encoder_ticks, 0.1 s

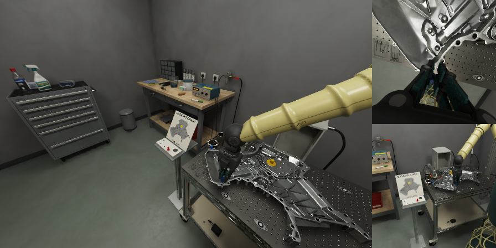R joints 144 32 34 133 116 50 -70, 524 -141 110, 0 1 -100, -66 -75 0, 10. Torso joints 504. Base. Camera 140 7 616, 85 8 -52, 9 -100 0
3687,2415,2440,3566,3370,2614,1250,10,504,0,0,2048

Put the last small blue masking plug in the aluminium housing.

3683,2412,2435,3568,3359,2608,1256,0,505,0,0,2048
